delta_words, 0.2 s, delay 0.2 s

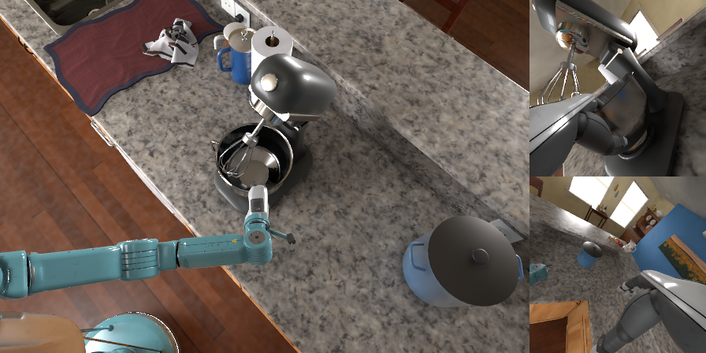R -143 474 -120, 0 100 0, 100 0 -2, 96, tips 15 -12 123, 21 106 124, 4 106 125. L 23 1005 359, 3 91 42, 12 41 -90, 5, tips 12 -38 124, 21 -59 124, 0 -57 125. Camera 2040, 3 92 39, 100 -4 0

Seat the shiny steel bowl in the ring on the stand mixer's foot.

R right 0 L right 11 up 60 near 7 tipaway 0 open 40t503520500i500480501m503482500
